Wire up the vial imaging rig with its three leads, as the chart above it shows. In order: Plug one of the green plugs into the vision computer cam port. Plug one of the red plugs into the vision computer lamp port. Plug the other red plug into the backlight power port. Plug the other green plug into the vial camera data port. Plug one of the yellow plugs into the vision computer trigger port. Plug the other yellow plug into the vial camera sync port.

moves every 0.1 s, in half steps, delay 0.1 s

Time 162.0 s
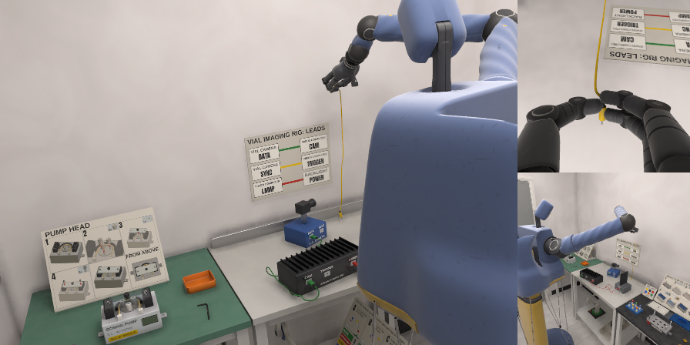C516 R579558720478559578405506469000t500486660i515503661m485511662e701511624

R505544432484496494500
R507544423481496493500
R508542419479496494500e508494491
R506540415479496492500e505484488
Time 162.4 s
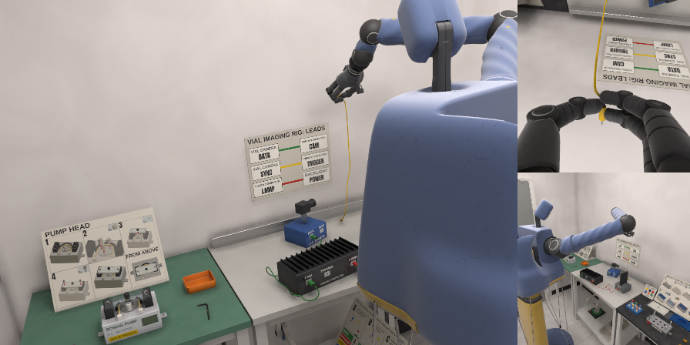C516 R581568704479569569406506465000t500486660i515503661m485511662e703511623

R505538409476496490500e502488493
R506542407474496489500e501496498
R507540408472496489500e499498498
R506542413472496489500
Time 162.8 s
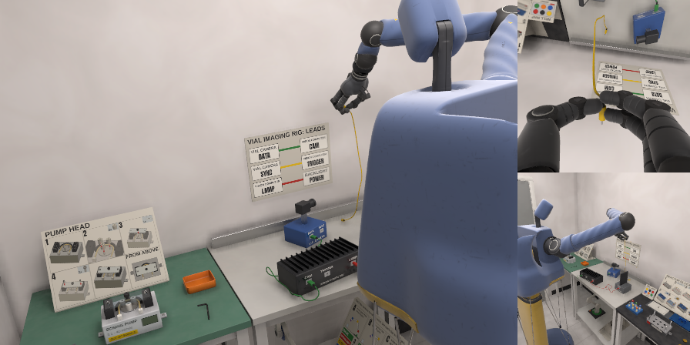C516 R582577687481580558408506462000t500486660i515503661m485511662e703508621

R507540417474494489500
R505540424476494490500e498496501
R503538426477496492500e495478491
R503534432479496492500e493476490
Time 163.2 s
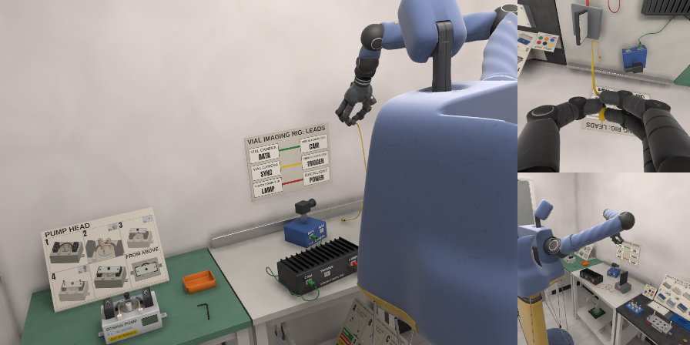C516 R584588669486590542410505457000t500486660i515503661m485511662e702505621

R504532441481496491500e495490497
R504530449481496493500
R504528455484498494500
R501524462486498496500
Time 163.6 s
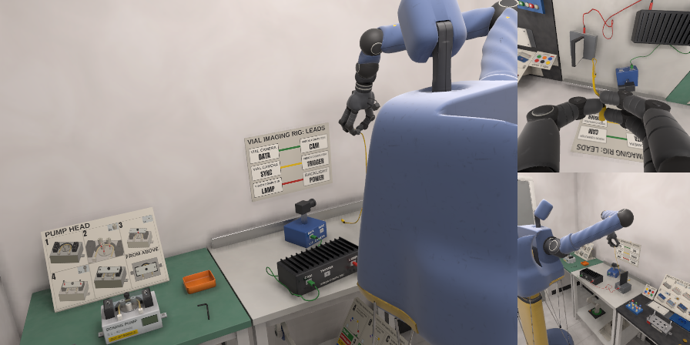C516 R585594660489594532411505455000t500486660i515503661m485511662e700504621

R501518466490498495500
R500514473493498496500
R500508477493498498500
R499504484
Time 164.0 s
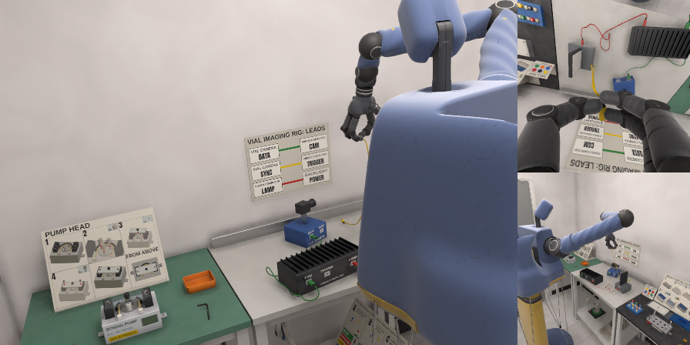C516 R585598655491596526412504453000t500486660i515503661m485511662e699504622

R501502489498500499500
R500500494498500499500
hold
hold
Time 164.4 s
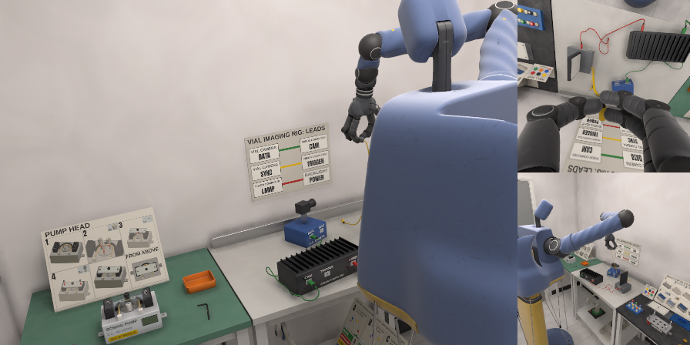C516 R585599654491597524412504453000t500486660i515503661m485511662e699504622

hold
hold
R499496498
hold
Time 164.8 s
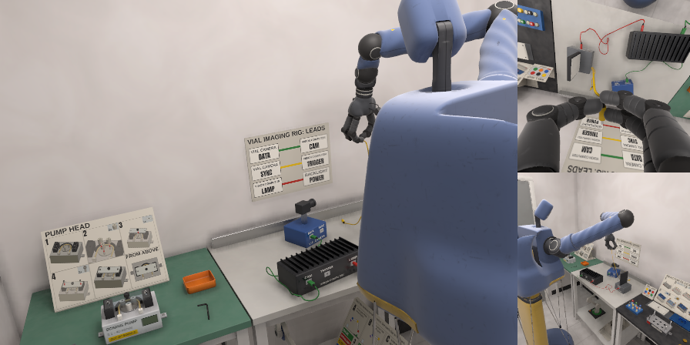C516 R585599654491597524412504453000t500486660i515503661m485511662e699504622

hold
R499496496
hold
hold
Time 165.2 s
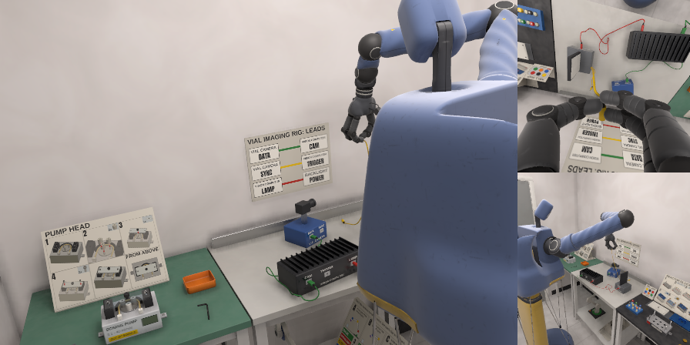C516 R585598654491597524412504453000t500486660i515503661m485511662e699504622

hold
hold
R501514481498500499500
R504534463493500498500e502512506
R508560443486500496500e501522512
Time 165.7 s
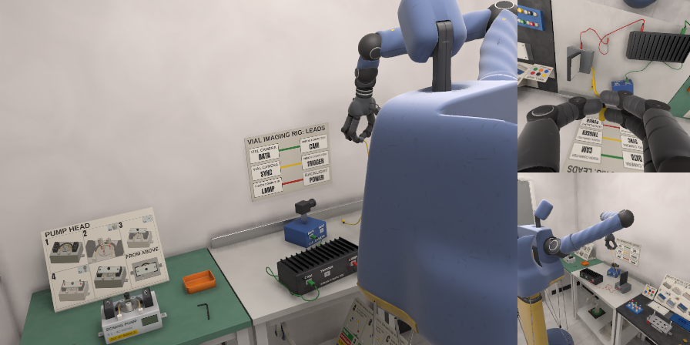C516 R585601652492597523412504453000t500486660i515503661m485511662e698505623

R510578428482500495500e495530518
R511592424481500493500e493536525
R512598426481500493500e489540528
R509604431484500494500e488546531
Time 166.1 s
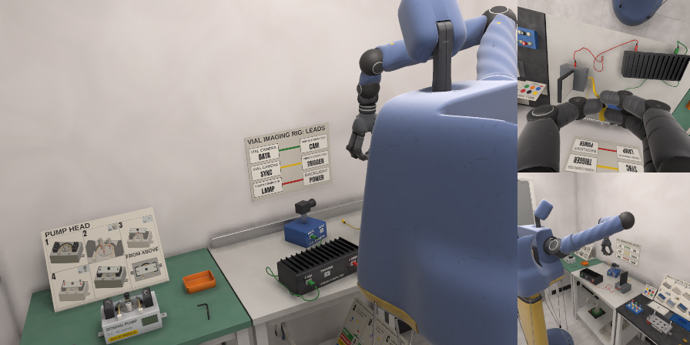C516 R588621636497600510412502453000t500486660i515503661m485511662e695510628

R508608435486500496500e484550532
R509610437489500497500e482552532
R510610441489500497500e483558534
R507610444491500496500e475558536
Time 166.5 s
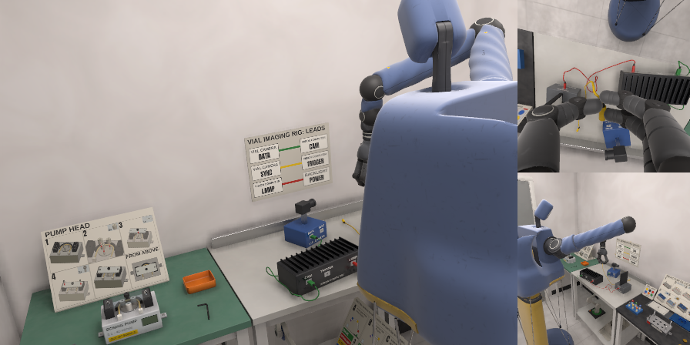C516 R590645623501600501412501452000t500486660i515503661m485511662e689520635

R505612444491500498500e466560535
R500610444493500498500e463562538
R498604444496500499500e458562535
R494602443498502499500e448564536
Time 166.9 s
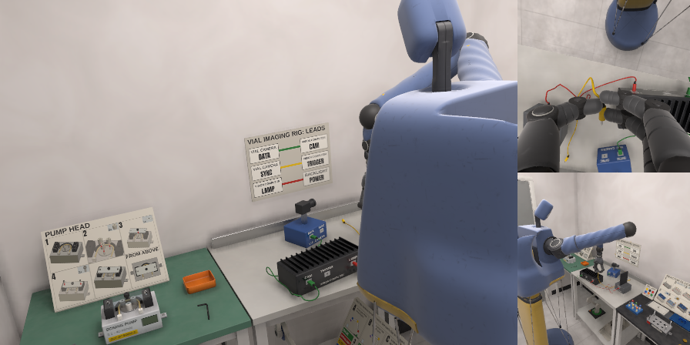C516 R591667613503600496412501453000t500486660i515503661m485511662e677531643

R485596442e442566536
R471582438500502500500e423560535
R458566433501504502500e406550529
R441542432503504503500e405556525
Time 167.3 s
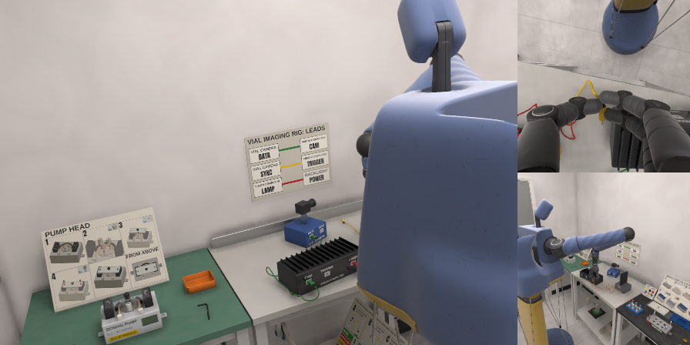C516 R586686601504600495411501454000t500486660i515503661m485511662e657543651

R430524433505504503500e419586523
R426514440506502505500e426584517
R427514448508502506500e409560510
R427516457509500508500e396532501
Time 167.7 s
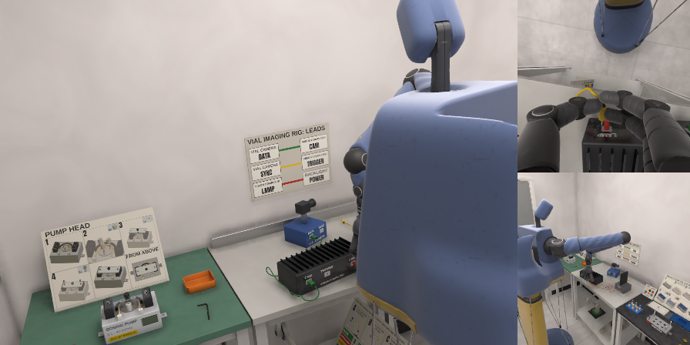C516 R572692588502600498410501456000t500486660i515503661m485511662e635557655

R426518459509498510500
R427520465511498509500
R433522470511498509500
R439522478509498508500
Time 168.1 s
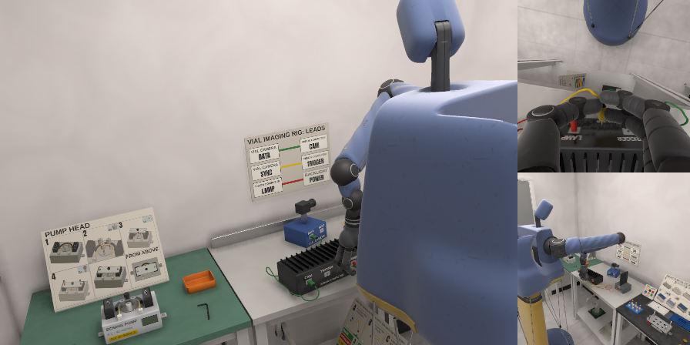C516 R556697580496600506410499456000t500486660i515503661m485511662e611563653

R450520487506500507500e456524492
R462520499e474516495
R471518502
R484508501
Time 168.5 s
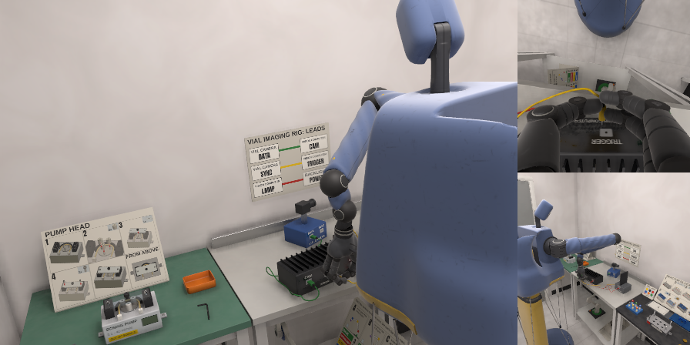C516 R546702579493599509411498455000t500486660i515503661m485511662e602566651

R493502498
hold
hold
R495498506500498500500
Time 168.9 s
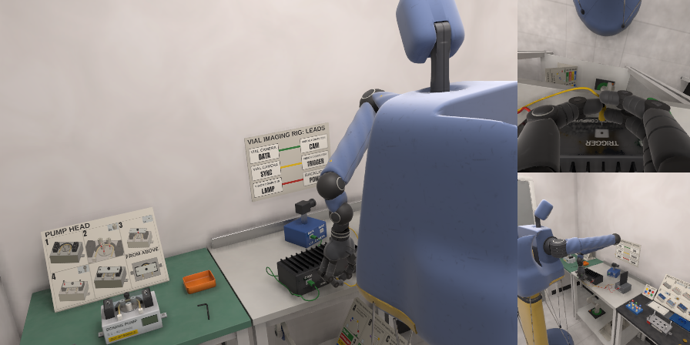C516 R545703579493599509411497455000t500486660i515503661m485511662e602567651

R490498515500496500500
R490498517499496498500
R492498515
R491498513500498500500
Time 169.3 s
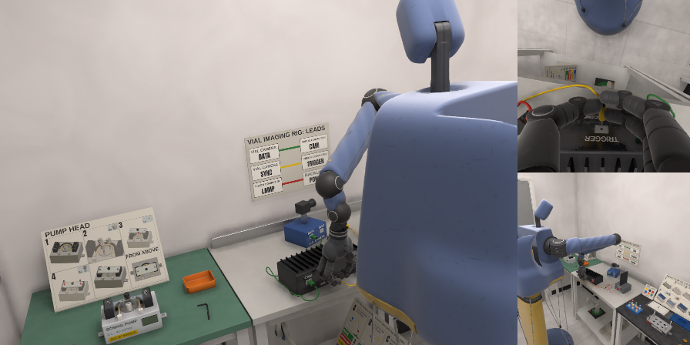C516 R543703583493599508412498453000t500486660i515503661m485511662e605566652

R491498513
hold
hold
hold
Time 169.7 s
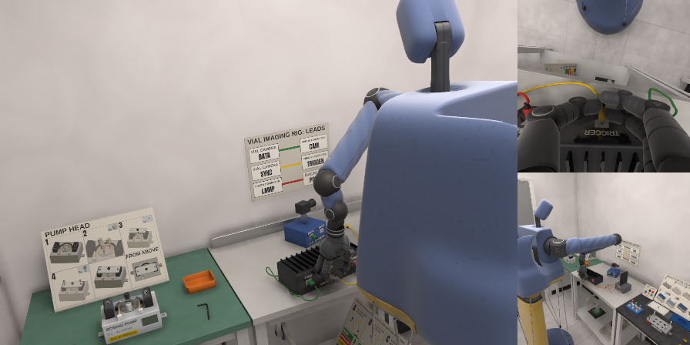C516 R542703585493599508412498453000t500486660i515503661m485511662e606566652

R488500516
R481500528
R486498523
R493498510
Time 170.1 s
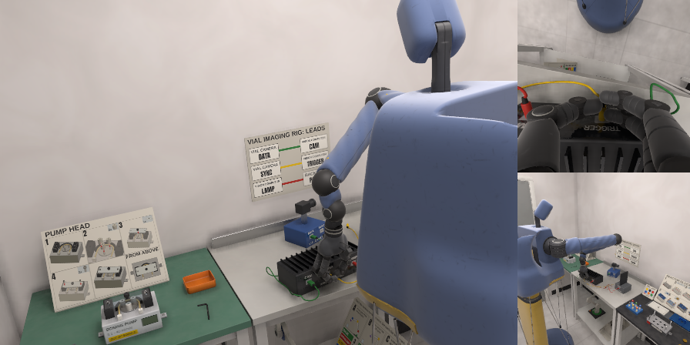C516 R540703587493599508412498453000t500486660i515503661m485511661e608566652

R497500503e502498501
R499500498e500496500
hold
R499498498
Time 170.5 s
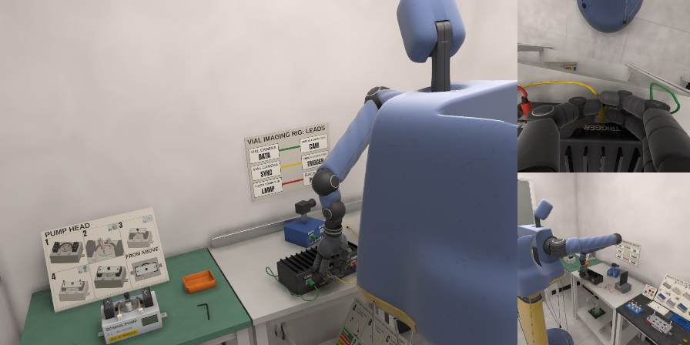C516 R540703587493599508412498453000t500486660i515503661m485511661e607565652

R499498498
hold
Ri500489492
Rt500510493i500496494m500491494
R498498501t500499498i500509499m500502497
Rt500492499i500513499m500509499
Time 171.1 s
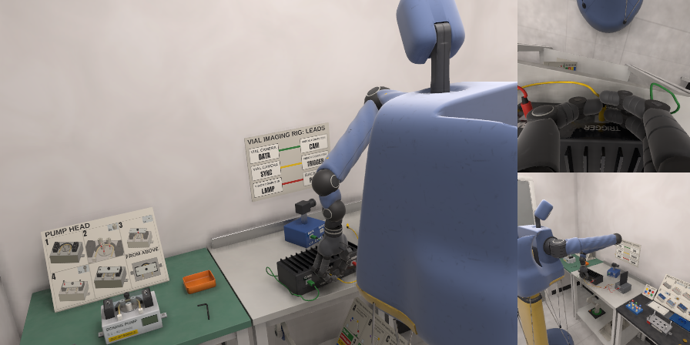C516 R540703587493599508412498453000t500486659i515504661m485511661e607565652

Rt500491500i500517500m500510500
Rt500490500i500513500m500509500
Rt500496500i500507500m500504500
Rt500499500m500501500
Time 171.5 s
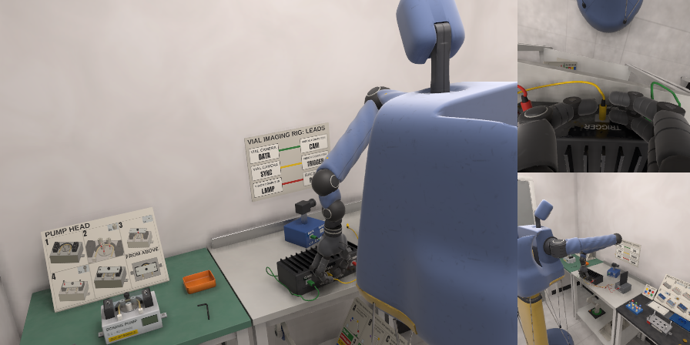C516 R540703588493599508412498453021t500477659i515520660m485521660e607565652

R501494496t500501500
R505480488
R510460485
R518438499506502507500
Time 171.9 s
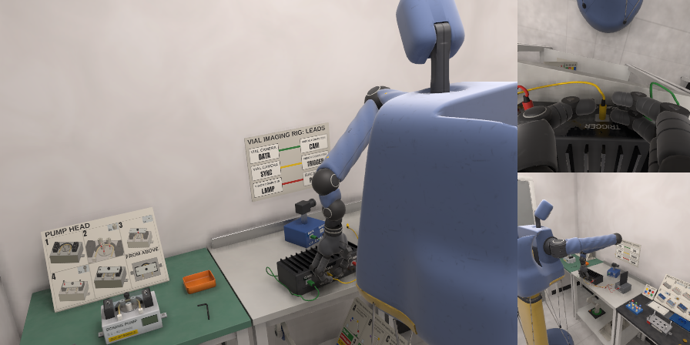C516 R541701587493599508412498453022t500477658i515521660m485521660e607563652

R524426524512504513500
R529432558518508520500e599454511
R533448586523508522500e626470511
R535466604525508522500e640488507
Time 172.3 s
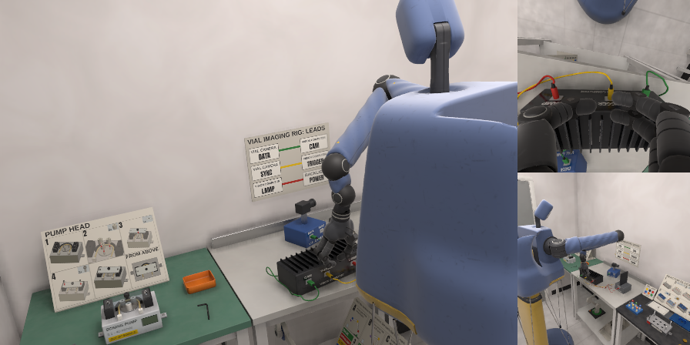C516 R546687596482597519411492456022t500477658i515521660m485521660e626553654

R536482608526510519500e636508502
R534490611525510514500e626518497
R534494611522510510500e625522493
R533498613518510505500e619518486
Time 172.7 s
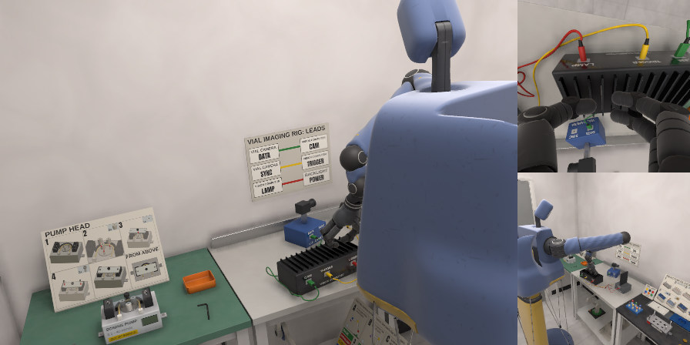C516 R553683620472589536409488460022t500477658i515521660m485521660e651555654

R533500613513510502500e614524483
R532504611508510498500e616546477
R533502613501510496500
R535508615496510493500
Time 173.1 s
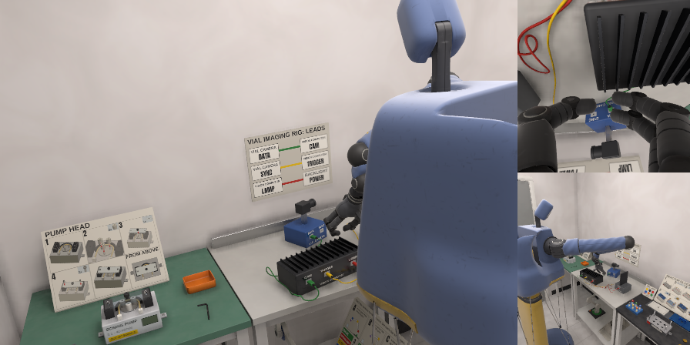C516 R562684648476587543406491466022t500477658i515521660m485521660e673561650

R532508618489510491500
R531510614482508489500e534494488
R530512616478508488500e513490494
R532514618471510486500
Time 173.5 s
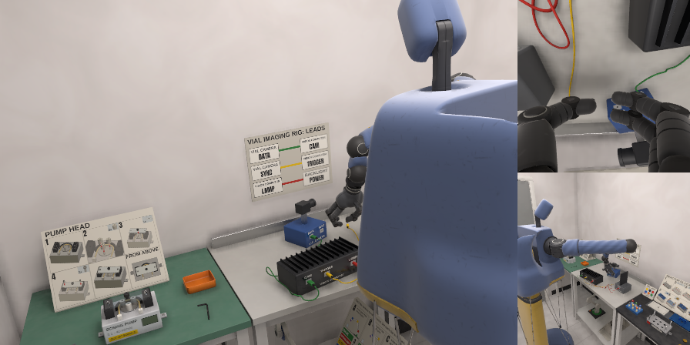C516 R569687673485593534404494473022t500477658i515521660m485521660e679560648

R532514618466510485500
R531514614464508485500
R529516608465508487500e429508521
R525520593474508489500e423514520
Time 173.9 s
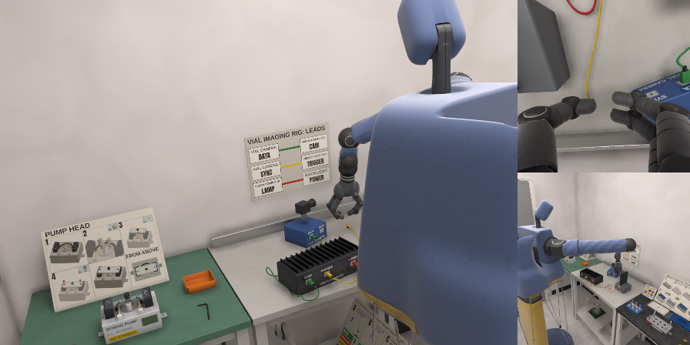C516 R576691697496600508402498480022t500477658i515521660m485521660e670560651

R519528574483506492500e430518516
R512534540493504496500e457526510
R506528513
R501516498
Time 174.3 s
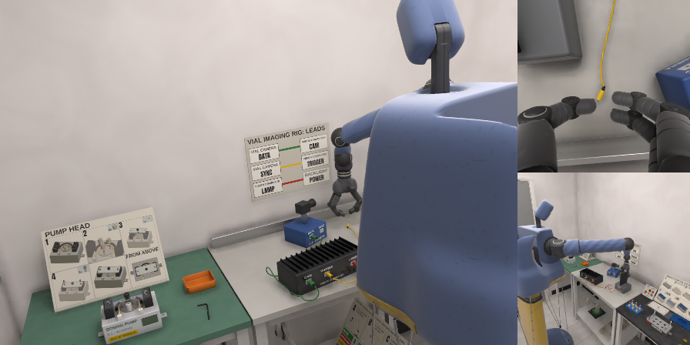C516 R579698708500600499401500484022t500477658i515521660m485521660e661564653

hold
hold
R499498496
hold
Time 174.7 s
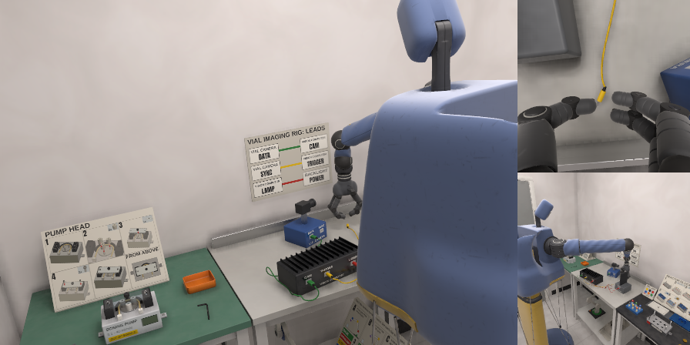C516 R579699708500600500401500483022t500477658i515521660m485521660e660564653

hold
R500514494500512500500
R501530489500524500500
R501542489500530500500
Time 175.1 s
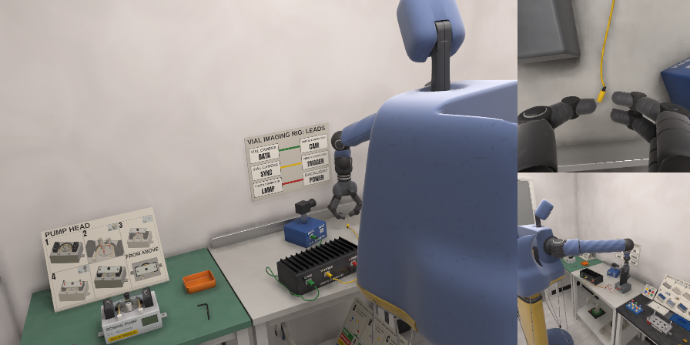C516 R579703707500600500400500492022t500477658i515521660m485521660e660567653

R500538492500528500500
R500534494500518500500
R500526494502508499500
R499520496
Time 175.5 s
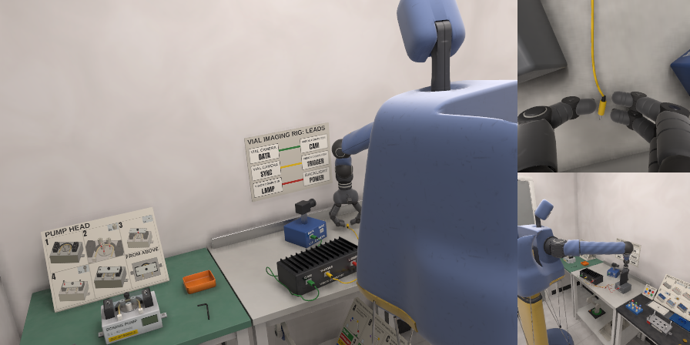C516 R579710706501600499400501506022t500477658i515521660m485521660e659573653

R499518496e486512502
R499510496
hold
hold
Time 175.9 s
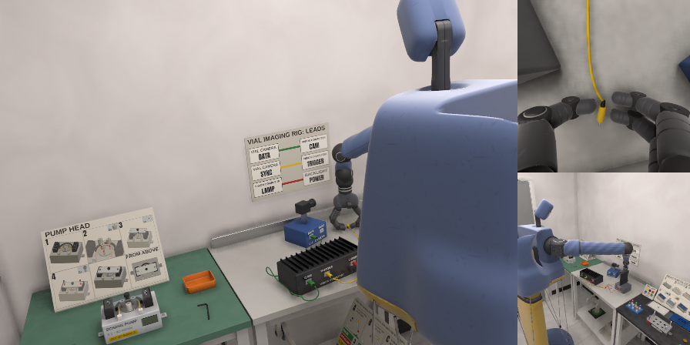C516 R579713706500600500400500506021t500477658i515521659m485521659e658573653

Rt500504501i500496501m500496501
hold
R503504497500500500500t500504501m500496501
R503504497t500504500i500496500m500495500
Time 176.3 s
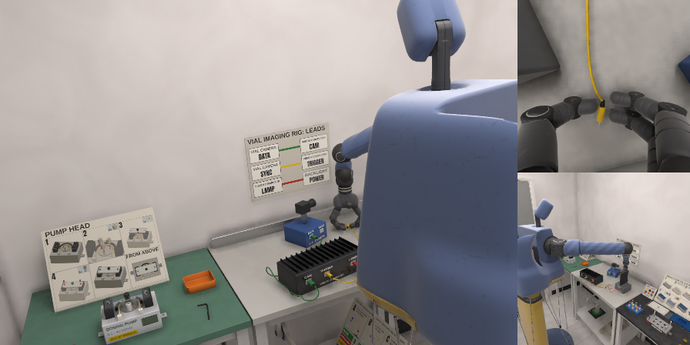C516 R579713706500600500400500506013t500481658i515517660m485517660e659573653

Ri500496500m500495500
Rt500503500i500496500
Rt500503501i500496501m500496501
Rt500503501i500496501m500496501
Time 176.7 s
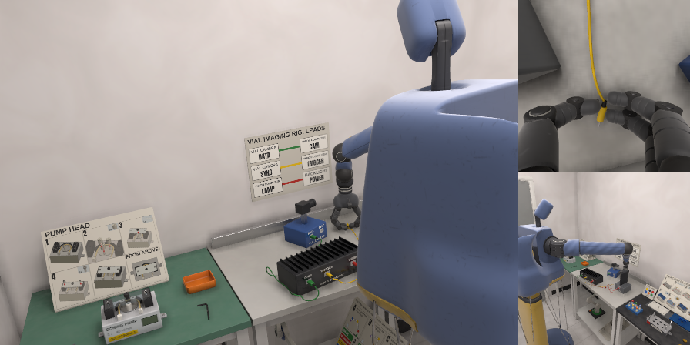C516 R579713706500600500400500506006t500484658i515513659m485513659e659573653

Rt500498501i500496501m500501501
Ri500496500
Rt500502499i500499499m500498499
Rt500508496i500496497m500494497
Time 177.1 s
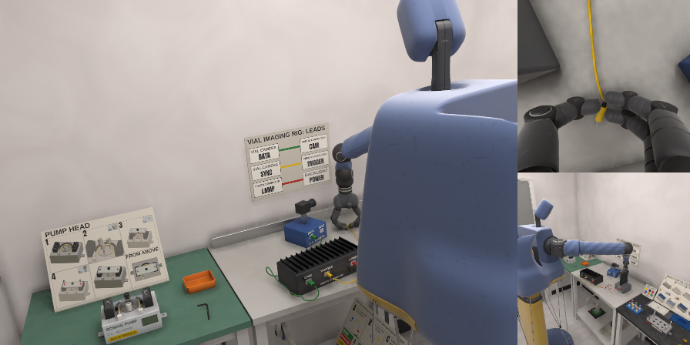C516 R579713706500600500400500506003t500485658i515509659m485512659e659573653

Rt500513493i500492495m500490495
Rt500513493i500491495m500489495
R503490495
R503468495
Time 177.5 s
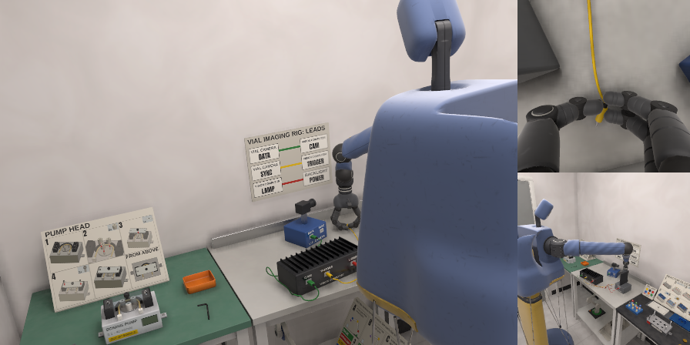C516 R579712706500600500400500506000t500488657i515508658m485511659e659573653

R501454498t500512493i500491496m500488495
R499452498t500509495i500493497m500491496
R498464499i500494497
R499480496t500509495m500491496
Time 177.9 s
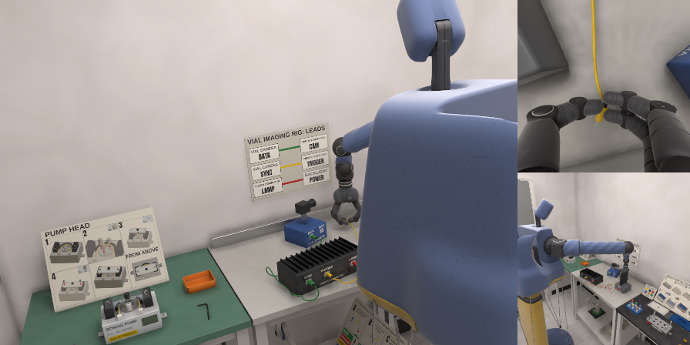C516 R579705706500600501400500506000t500488658i515508659m485511659e661569653

hold
R499498498
hold
hold
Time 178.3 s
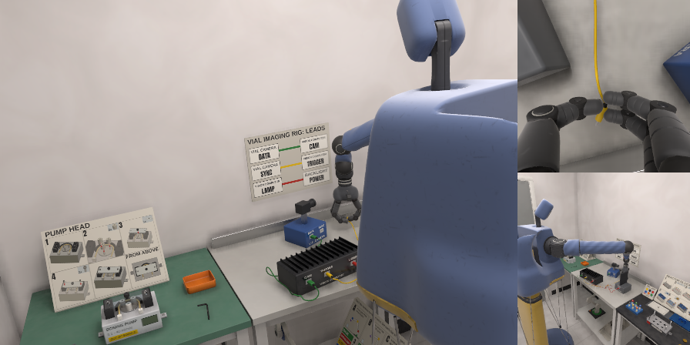C516 R579705706500600500400500506000t500487658i515508659m485511660e661569653

hold
R495490483501486502500
R486484467501470502500
R479478448501452504500
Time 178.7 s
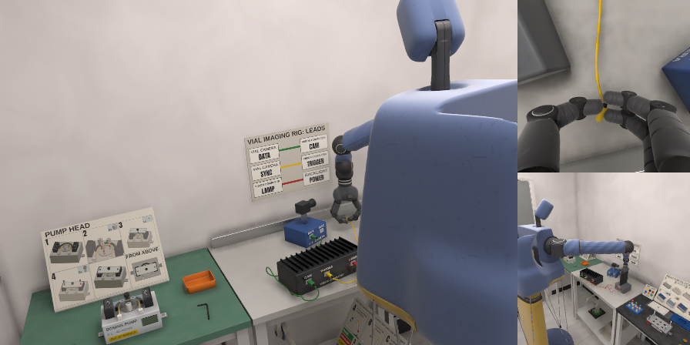C516 R578703703499600500400499496000t500487658i515508659m485511660e663568653

R470476434500436506500t500510494i500492496m500490495
R467480424500426506500t500512493i500491495m500489494e504470499
R462484419498420507500t500513492i500490494m500487494
R459488418497420505500
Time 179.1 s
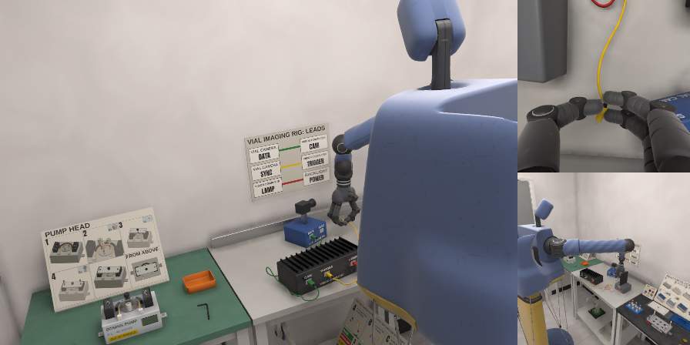C516 R570699686495600499420495440000t500488658i515508659m485511660e664562652

R461498422495424506500
R454504436495438506500t500513492e468496505
R453512453497460503500e454504507
R461514472498480501500e460510507
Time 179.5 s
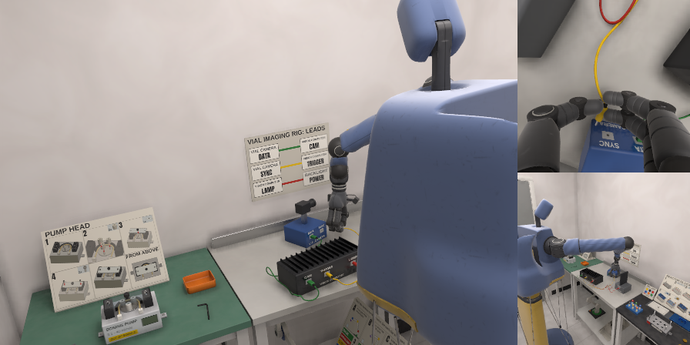C516 R560701674493600494449492414000t500488658i515508659m485511660e658561653

R471508486e473508506
R486504494
R494500495
R499498498
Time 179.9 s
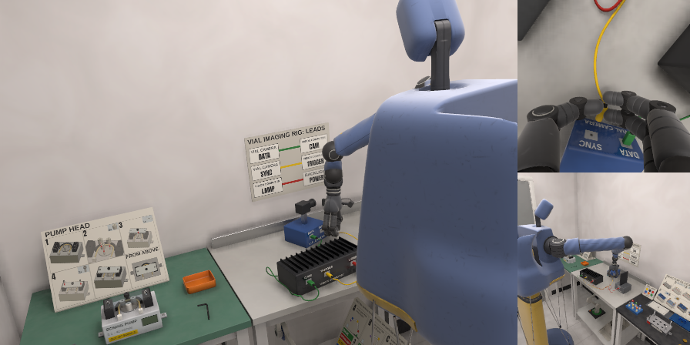C516 R558703673494600494450491414000t500488658i515508659m485511660e654561654

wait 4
R499496498
hold
hold
R493498506498498507500
R489500512496498514500
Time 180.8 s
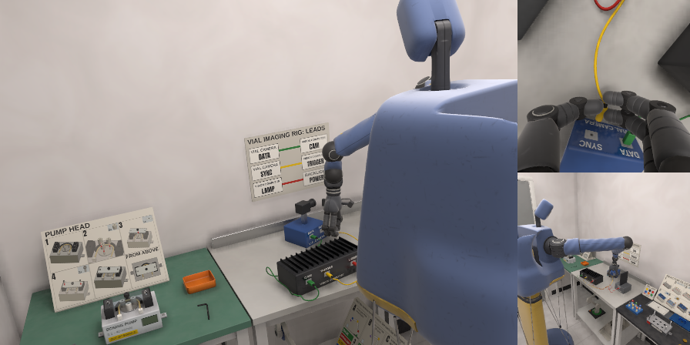C516 R557703674492599493451490414000t500488658i515508659m485511660e655562654

R490498515496498514500
R489496514498498509500
R488498510499500504500
R489498505
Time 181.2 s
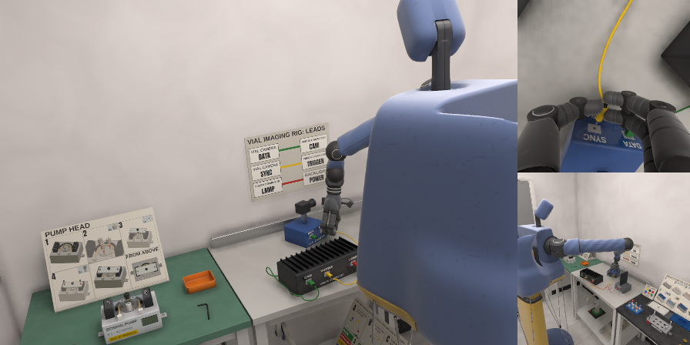C516 R555703677485598491452485413000t500488658i515508659m485511660e657564654

R492496507
R490496509
R484496515
R477496521
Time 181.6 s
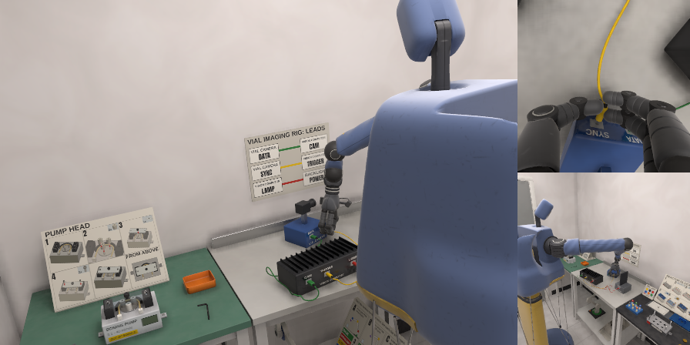C516 R553703679485598491452484414000t500488658i515507659m485511660e655564654

hold
R492496507
R498496499
R503496495
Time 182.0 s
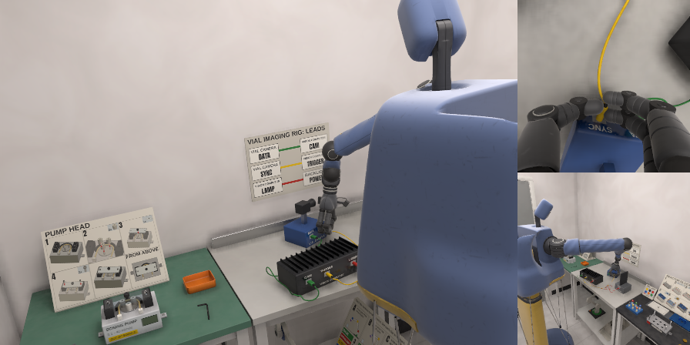C516 R552703680485598491452484414000t500488658i515508659m485511660e654565654

hold
Rt500512493i500491495m500488494
Rt500509495i500493496m500490495
hold
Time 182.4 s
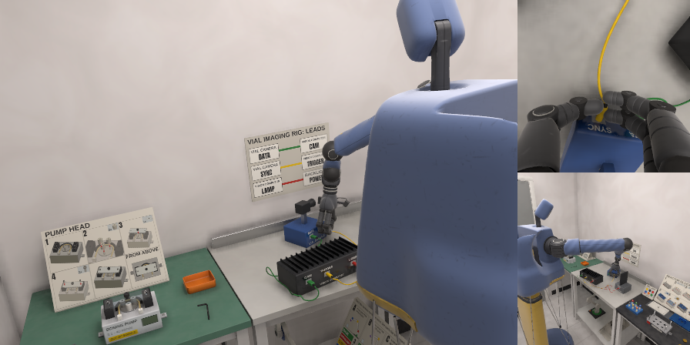C516 R552703680485598491452484414000t500488658i515508660m485511660e655565654

hold
R499496496t500505496i500498497m500495497
Rt500496499i500506499m500504499
Rt500491501i500511500m500510500
Rt500490501i500512500m500510500
Rt500492501m500508501
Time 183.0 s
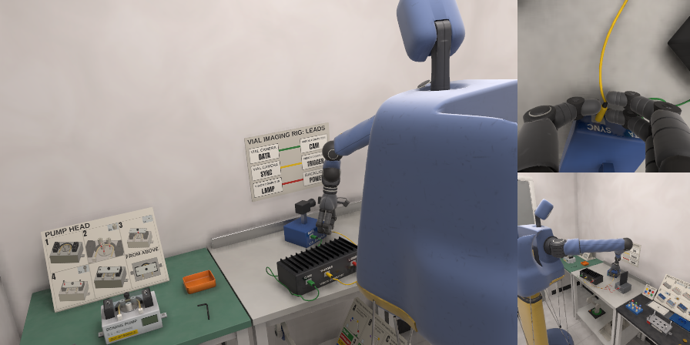C516 R552703680485598491452484414014t500480659i515517660m485518660e655565654

Rt500497500
Rm500501500
R501494498
R509476495e512488499
R521454492e526476495
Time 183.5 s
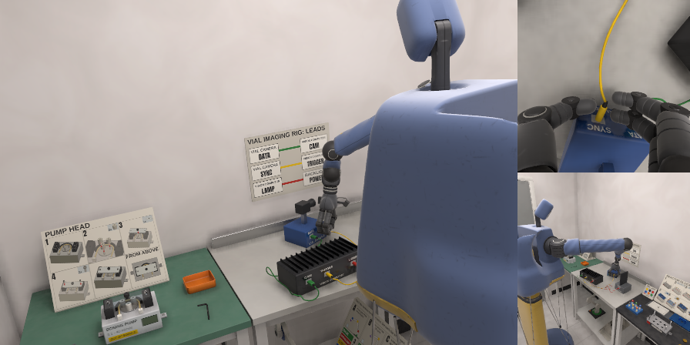C516 R552703680485598491452484414022t500477659i515521660m485521660e656563654

R535428484505500503500e557464488
R545410476511500503500e580454481
R545404474514502504500
R536412475514502504500
